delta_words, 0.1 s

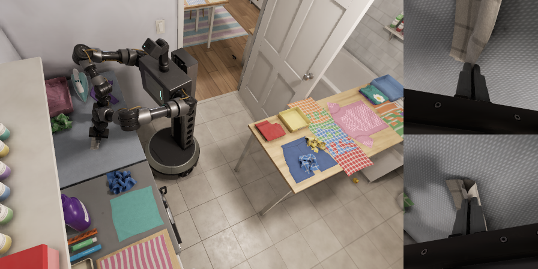R -586 1328 1003, -29 95 -4, 95 30 13, 2. L -558 1327 805, -29 96 -4, 95 30 14, 2. Base. Camera 2238, 8 83 56, 100 -9 0

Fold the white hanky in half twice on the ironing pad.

R right 18 down 15 away 2 tipleft 1 open 1 L right 17 down 15 away 3 tipleft 1 open 1 B500500500
